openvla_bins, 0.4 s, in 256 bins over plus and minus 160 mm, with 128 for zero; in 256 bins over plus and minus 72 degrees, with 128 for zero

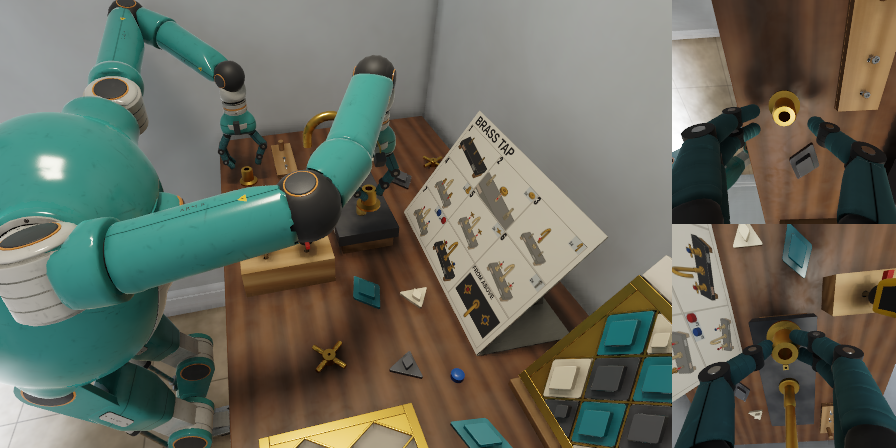R 70 -69 872, 2 76 65, -98 14 -13, 20, tips 0 -20 145, 12 14 146, -12 20 146. L -250 -174 1167, 2 76 65, 99 -9 8, 53, tips 0 35 145, 12 -34 146, -12 -34 146. Base. Camera 692, -2 -76 -65

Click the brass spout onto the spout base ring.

127 125 131 128 126 126 10 128 128 128 128 128 128 128 128 128 128 128 128 128 128 128 106 128 128 128 128 128 128 128 128 128 128 128 128
